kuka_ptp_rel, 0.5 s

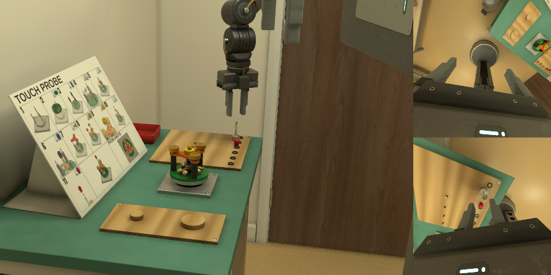R joints 70 92 -114 108 -47 -11 -1, 247 -587 93, 0 1 -100, -97 -22 0, 33. L joints 128 22 -97 132 -70 31 -156, 365 127 452, 0 0 -100, 0 -100 0, 110. Torso joints 929. Camera 638 967 592, -18 -92 -34, -98 18 3

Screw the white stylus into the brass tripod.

R: PTP_REL {A1 -0.19, A2 0.19, A3 -0.07, A4 -0.24, A5 0.33, A6 0.21, A7 -0.42}
L: PTP_REL {A1 0.04, A2 -0.10, A3 0.07, A4 0.05, A5 0.04, A6 0.03, A7 0.18}
